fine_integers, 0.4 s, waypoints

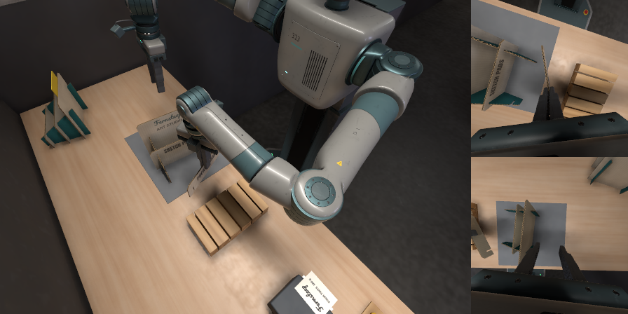R 532 -302 253, 11 -1 -99, -12 -99 0, 51. L 554 4 131, 0 0 -100, -42 91 0, 3. Base. Camera 743 389 773, -36 -44 -82, -78 62 1
53202,-30231,25325,31274,-1857,1670,5082,55415,364,13056,6706,-30682,-64,290,0,0,0

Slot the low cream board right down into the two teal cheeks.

53193,-30233,25320,31264,-1856,1659,5146,58121,-9815,12603,-1814,-31390,-48,0,22,-7,4
